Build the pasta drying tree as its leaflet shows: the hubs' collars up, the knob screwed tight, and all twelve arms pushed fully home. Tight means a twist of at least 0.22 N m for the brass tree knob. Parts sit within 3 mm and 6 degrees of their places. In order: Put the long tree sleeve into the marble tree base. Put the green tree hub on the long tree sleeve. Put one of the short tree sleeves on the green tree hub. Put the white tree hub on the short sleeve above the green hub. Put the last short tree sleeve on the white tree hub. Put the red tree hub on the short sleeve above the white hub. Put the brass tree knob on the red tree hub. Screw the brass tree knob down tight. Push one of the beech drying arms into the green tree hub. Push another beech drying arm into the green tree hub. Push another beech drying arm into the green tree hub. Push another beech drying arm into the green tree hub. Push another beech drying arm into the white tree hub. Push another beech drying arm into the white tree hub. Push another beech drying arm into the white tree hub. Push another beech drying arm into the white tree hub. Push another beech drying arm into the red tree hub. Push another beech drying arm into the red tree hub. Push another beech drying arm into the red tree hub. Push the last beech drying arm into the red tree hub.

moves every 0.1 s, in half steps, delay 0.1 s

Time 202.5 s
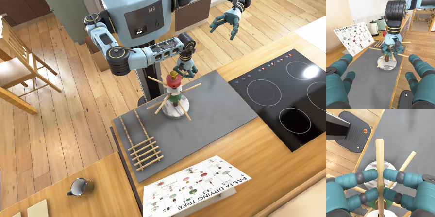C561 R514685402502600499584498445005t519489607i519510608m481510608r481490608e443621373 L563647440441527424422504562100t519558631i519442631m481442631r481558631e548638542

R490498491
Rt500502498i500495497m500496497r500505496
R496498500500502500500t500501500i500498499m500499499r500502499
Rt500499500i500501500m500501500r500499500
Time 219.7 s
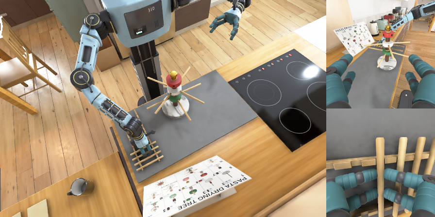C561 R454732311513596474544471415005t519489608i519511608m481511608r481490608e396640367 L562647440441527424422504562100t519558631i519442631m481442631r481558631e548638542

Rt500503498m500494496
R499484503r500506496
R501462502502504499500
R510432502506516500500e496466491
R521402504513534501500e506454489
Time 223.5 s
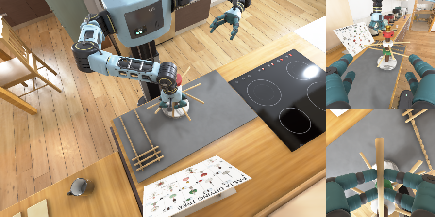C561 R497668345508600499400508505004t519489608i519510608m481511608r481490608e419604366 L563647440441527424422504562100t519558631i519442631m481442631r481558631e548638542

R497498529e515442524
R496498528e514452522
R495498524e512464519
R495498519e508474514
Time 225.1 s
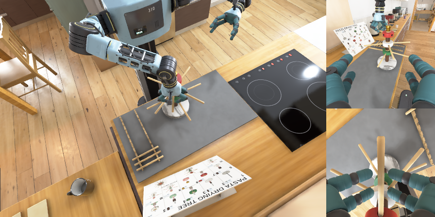C561 R497668351508600499400508506021t519481609i519519608m481519609r481481608e422591372 L563647440441527424422504562100t519558631i519442631m481442631r481558631e548638542

R459462476500472504500t500502499i500497499m500497499r500503499
R436472457498456505500t500503500i500497500m500497500r500503500
R410496436497434508500t500502499i500497498m500497498r500504498e446514486
R391520418496416510500t500501501i500499501m500499501r500501501e440526482
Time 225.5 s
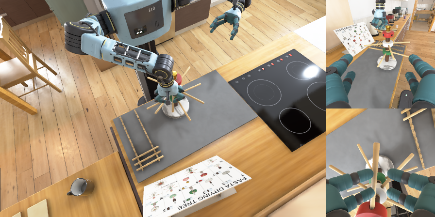C561 R492663348506600500400506493018t519482608i519517608m481517608r481483609e417590371 L563647440441527424422504562100t519558631i519442631m481442631r481558631e548638542

R386548409494402511500t500502500i500497499m500497499r500503499e441540479
R390570405491394510500t500499501i500501501m500501501r500499501e441562473
R405592408490392507500t500500501i500500501m500501501
R419610411487392505500i500501501m500501501r500499501
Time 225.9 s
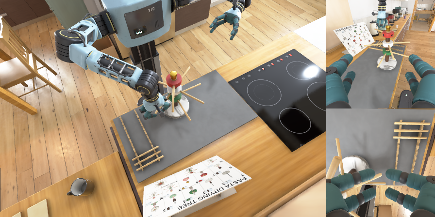C561 R475668334501600498416500445014t519484609i519515608m481515608r481485608e407596368 L562647440441527424422504562100t519558631i519442631m481442631r481558631e548638542

R431624419486392504500
R442630425484392504500
R451630436480392504500
R460628445476394506500
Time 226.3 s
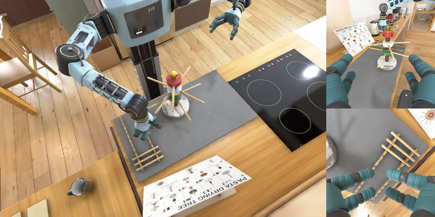C561 R463687320501600493463494407016t519484610i519516609m481516609r481484609e402609364 L562647440441527424422504562100t519558631i519442631m481442631r481558631e548638542

R467620458473400503500
R473610466475410502500
R480592474478428500500
R487574479482446499500
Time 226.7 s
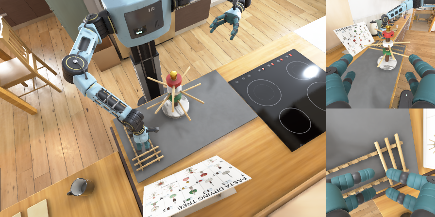C561 R457707311506598483519482403016t519484610i519516609m481516609r481484609e400620364 L562647440441527424422504562100t519558631i519442631m481442631r481558631e548638542

R493560483488464497500
R497550488490476498500
R500534494
R499518498
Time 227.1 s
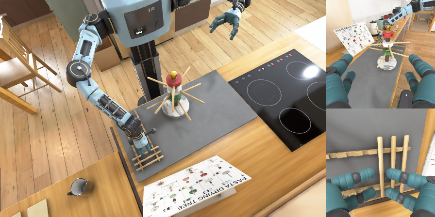C561 R456719308511597477542475413016t519484610i519516609m481516609r481484609e400627364 L562647440441527424422504562100t519558631i519442631m481442631r481558631e548638542

hold
hold
hold
R503518497499500498500
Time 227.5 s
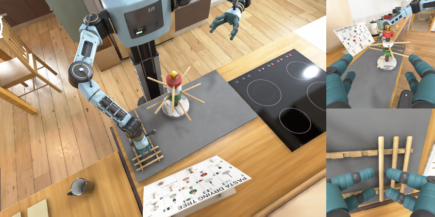C561 R456721307512596476544473414016t519484610i519516609m481516609r481484609e400628364 L562647440441527424422504562100t519558631i519442631m481442631r481558631e548638542

R505536491
R508548488
R506550489
R505540491
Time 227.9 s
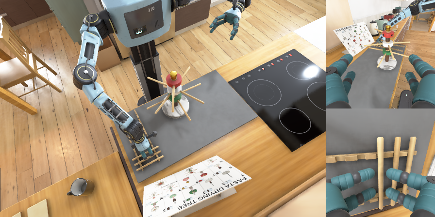C561 R457728305512596476544473414016t519484610i519516609m481516609r481484609e405633364 L562647440441527424422504562100t519558631i519442631m481442631r481558631e548638542

R502528495t500505500i500495500m500495500r500505500
R501516497
Rt500505500i500495500m500495500r500505500
Rt500502499i500498499m500498499r500502499
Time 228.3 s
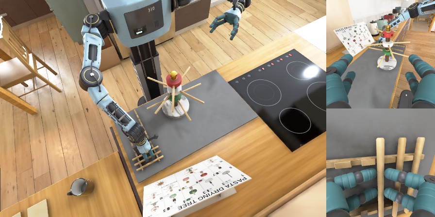C561 R458731305513596476544473414008t519488610i519512609m481512609r481488609e407637365 L562647440441527424422504562100t519558631i519442631m481442631r481558631e548638542

R498502501t500503497i500495496m500495496r500505496
Rt500505495i500492494m500492494r500508494
Rt500504496i500493495m500493495r500507495
Rt500503498i500495497m500494497
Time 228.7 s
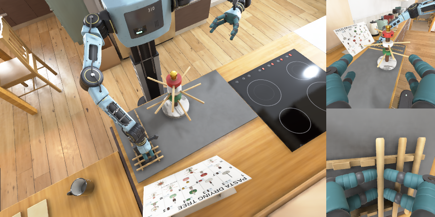C561 R458732304513596476544473414004t519489608i519510607m481510608r481490608e407637365 L562647440441527424422504562100t519558631i519442631m481442631r481558631e548638542

Ri500495497
R499486503t500503498i500494497m500494496
R502464504500502500500
R510432509500504500500
R523402514503506501500e485432491
